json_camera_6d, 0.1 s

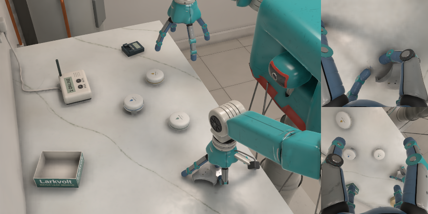R 61 -178 986, 1 72 70, 34 65 -68, 126, tips 0 -73 123, 72 0 123, 0 72 123, -72 0 123. L 159 179 978, 2 72 70, 10 69 -71, 26, tips 0 20 112, 96 0 108, 0 -20 111, -95 0 109. Camera 811, 0 -72 -70
{"right": {"position": [0.061, -0.178, 0.986], "rotation": [0.939, -0.243, 0.242, 0.343, 0.653, -0.675], "gripper": 0.126, "thumb": [0.000, -0.073, 0.123], "index": [0.072, 0.000, 0.123], "middle": [0.000, 0.072, 0.123], "ring": [-0.072, 0.000, 0.123]}, "left": {"position": [0.159, 0.179, 0.978], "rotation": [0.995, -0.081, 0.061, 0.100, 0.693, -0.714], "gripper": 0.026, "thumb": [0.000, 0.020, 0.112], "index": [0.096, 0.000, 0.108], "middle": [0.000, -0.020, 0.111], "ring": [-0.095, 0.000, 0.109]}}

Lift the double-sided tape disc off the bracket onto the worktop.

{"right": {"position": [0.061, -0.178, 0.986], "rotation": [0.939, -0.242, 0.243, 0.343, 0.653, -0.675], "gripper": 0.126, "thumb": [0.000, -0.073, 0.123], "index": [0.072, 0.000, 0.123], "middle": [0.000, 0.072, 0.123], "ring": [-0.072, 0.000, 0.123]}, "left": {"position": [0.159, 0.180, 0.980], "rotation": [0.995, -0.080, 0.061, 0.100, 0.693, -0.714], "gripper": 0.027, "thumb": [0.000, 0.020, 0.112], "index": [0.096, 0.000, 0.108], "middle": [0.000, -0.020, 0.112], "ring": [-0.097, 0.000, 0.108]}}
